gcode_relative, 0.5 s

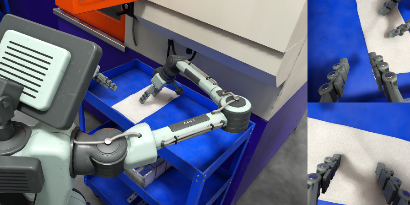R 602 -340 754, 31 35 -88, 73 -68 0, 68. L 599 -169 800, 29 -58 -76, -68 -69 26, 40. Camera -370 -254 1450, 80 -9 -60, -4 -99 10

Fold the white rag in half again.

T1 G91 G1 X0.1 Y-0.6 Z-7.8
